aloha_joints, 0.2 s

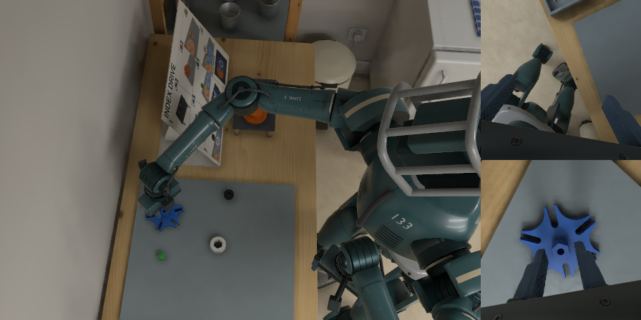R joints 87 35 -105 61 -84 74 -89, 584 -283 46, 0 0 -100, -91 -42 0, 35. L joints 116 41 -83 131 -59 94 -57, 273 117 289, 0 0 -100, 50 -87 0, 110. Torso joints 429. Base. Camera 606 316 1460, -18 -42 -89, -94 34 3
[2.017, 0.711, -1.445, 2.293, -1.038, 1.645, -0.991, 1.00, 1.512, 0.608, -1.825, 1.061, -1.469, 1.300, -1.561, 0.32, 0.429, 0.000, 0.000, 0.000]

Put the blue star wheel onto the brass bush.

[2.017, 0.711, -1.445, 2.294, -1.038, 1.645, -0.991, 1.00, 1.489, 0.600, -1.827, 1.046, -1.475, 1.279, -1.566, 0.32, 0.429, 0.000, 0.000, 0.000]
